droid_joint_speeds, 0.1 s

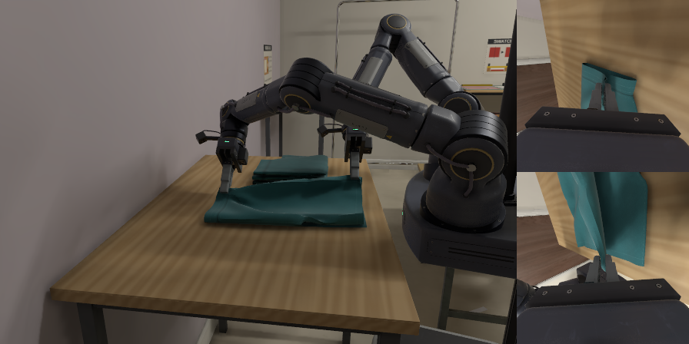R joints 15 40 39 127 6 22 0, 303 43 68, -16 70 -70, 16 -68 -72, 9. L joints -4 71 26 52 -76 104 48, 595 200 48, -15 66 -74, 17 -72 -68, 5. Torso joints 430. Base. Camera 146 1020 381, 38 -88 -30, -92 -39 -2

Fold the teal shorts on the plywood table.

[0.02, 0.01, 0.01, -0.02, 0.00, 0.03, -0.02, 0.95, -0.03, 0.04, -0.02, -0.06, -0.01, 0.04, -0.01, 1.00, -0.002, 0.000, 0.000, 0.00]
